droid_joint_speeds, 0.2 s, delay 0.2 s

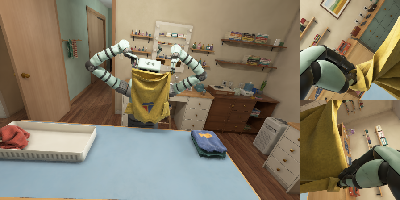R joints 152 85 -60 115 143 -96 46, 331 -125 1323, 53 1 -85, 48 82 31, 0, tips 13 34 106, 20 40 105, 6 41 107. L joints 149 77 -52 112 153 -132 107, 334 147 1320, 31 0 -95, -91 27 -30, 0, tips 15 -42 100, 19 -50 106, 4 -41 103. Torso joints 161. Base. Camera 1271 -110 1514, -91 12 -41, 8 99 11

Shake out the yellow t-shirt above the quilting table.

[-0.05, 0.04, -0.03, 0.15, -0.01, 0.04, 0.09, 1.00, 0.000, 0.000, 0.000, 0.000, 0.000, 0.000, 0.000, 0.000, 0.000, -0.12, 0.07, 0.02, 0.18, -0.02, 0.14, 0.02, 1.00, 0.000, 0.000, 0.000, 0.000, 0.000, 0.000, 0.000, 0.000, 0.000, 0.000, 0.000, 0.000, 0.00]
